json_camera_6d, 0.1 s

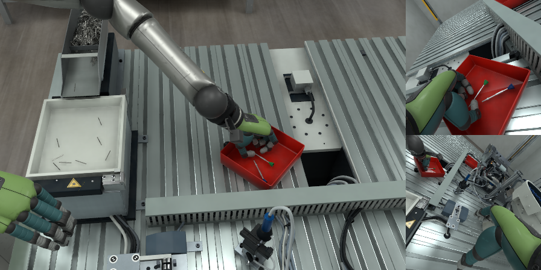R -258 127 584, 0 62 78, 99 10 -7, 96, tips 15 -12 123, 21 106 124, 4 106 125, -13 107 122, -28 104 102. L 138 51 988, 9 74 67, -94 28 -18, 5, tips 18 -33 106, 18 -62 108, 7 -43 74, -10 -41 66, -21 -39 60. Camera 806, 0 -62 -78
{"right": {"position": [-0.258, 0.127, 0.584], "rotation": [0.120, -0.776, 0.620, 0.993, 0.095, -0.073], "gripper": 0.096, "thumb": [0.015, -0.012, 0.123], "index": [0.021, 0.106, 0.124], "middle": [0.004, 0.106, 0.125], "ring": [-0.013, 0.107, 0.122], "little": [-0.028, 0.104, 0.102]}, "left": {"position": [0.138, 0.051, 0.988], "rotation": [0.318, 0.619, -0.718, -0.944, 0.276, -0.180], "gripper": 0.005, "thumb": [0.018, -0.033, 0.106], "index": [0.018, -0.062, 0.108], "middle": [0.007, -0.043, 0.074], "ring": [-0.010, -0.041, 0.066], "little": [-0.021, -0.039, 0.060]}}

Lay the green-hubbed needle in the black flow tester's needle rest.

{"right": {"position": [-0.258, 0.127, 0.584], "rotation": [0.119, -0.776, 0.620, 0.993, 0.095, -0.072], "gripper": 0.096, "thumb": [0.015, -0.012, 0.123], "index": [0.021, 0.106, 0.124], "middle": [0.004, 0.106, 0.125], "ring": [-0.013, 0.107, 0.122], "little": [-0.028, 0.104, 0.102]}, "left": {"position": [0.138, 0.053, 0.990], "rotation": [0.318, 0.620, -0.718, -0.944, 0.276, -0.180], "gripper": 0.005, "thumb": [0.018, -0.033, 0.106], "index": [0.018, -0.061, 0.108], "middle": [0.007, -0.044, 0.074], "ring": [-0.010, -0.041, 0.066], "little": [-0.021, -0.039, 0.060]}}
